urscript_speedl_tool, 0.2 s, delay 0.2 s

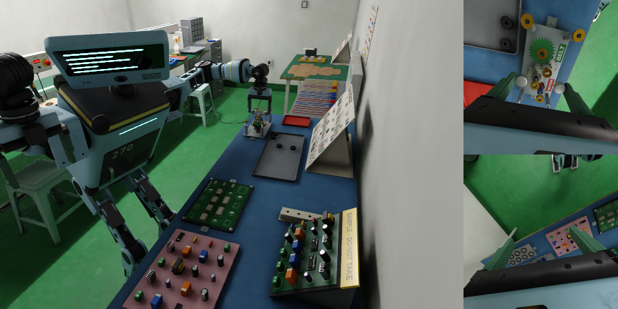R -420 337 525, 0 100 0, 59 0 81, 110. L 132 572 1417, 0 100 0, -94 0 34, 93. Base. Camera 682, -1 51 86, 100 2 0

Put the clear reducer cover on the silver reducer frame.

speedl(in_tool([0.000, 0.000, 0.000, 0.00, 0.00, 0.00]), a=5) # right
rq_move(0) # right
speedl(in_tool([0.001, 0.001, 0.022, 0.00, 0.00, 0.00]), a=5) # left
rq_move(63) # left
set_base([0.000, 0.000, 0.00])
